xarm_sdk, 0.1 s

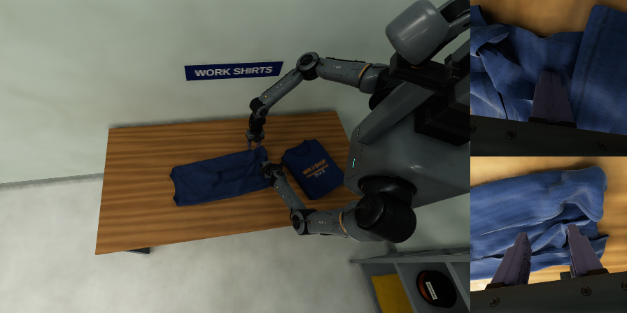R 436 -161 140, -12 17 -98, -81 -58 0, 46. L 335 -100 17, 25 -34 -90, -53 73 -43, 0. Base. Camera 391 502 1271, 9 -44 -89, -93 -36 8
right.set_servo_cartesian([436.3, -160.7, 139.7, -179.7, 11.9, -54.1])
right.set_gripper_position(417)
left.set_servo_cartesian([335.3, -99.7, 17.3, -154.8, 0.0, -144.0])
left.set_gripper_position(0)
base.move(0.0, 0.0, 0.0)

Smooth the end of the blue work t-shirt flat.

right.set_servo_cartesian([429.6, -158.5, 119.4, -180.0, 12.1, -54.3])
right.set_gripper_position(444)
left.set_servo_cartesian([334.0, -98.6, 15.6, -155.1, -0.1, -144.0])
left.set_gripper_position(43)
base.move(-0.2, 0.0, 0.0)
